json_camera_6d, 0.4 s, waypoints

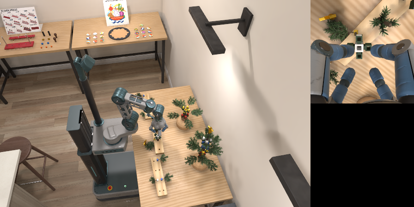R 27 215 1762, 1 63 78, 99 -12 8, 47, tips 0 -33 157, 33 0 157, 0 33 157, -33 0 157. Base. Camera 1665, -1 -63 -77
{"arm": {"position": [0.027, 0.215, 1.762], "rotation": [-0.143, -0.769, 0.623, 0.990, -0.116, 0.083], "gripper": 0.047, "thumb": [0.000, -0.033, 0.157], "index": [0.033, 0.000, 0.157], "middle": [0.000, 0.033, 0.157], "ring": [-0.033, 0.000, 0.157]}, "base": [0.000, 0.000, 0.000]}

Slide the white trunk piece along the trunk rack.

{"arm": {"position": [0.020, 0.228, 1.770], "rotation": [-0.142, -0.766, 0.627, 0.990, -0.113, 0.086], "gripper": 0.047, "thumb": [0.000, -0.033, 0.157], "index": [0.034, 0.000, 0.157], "middle": [0.000, 0.033, 0.157], "ring": [-0.033, 0.000, 0.157]}, "base": [0.000, 0.000, 0.000]}
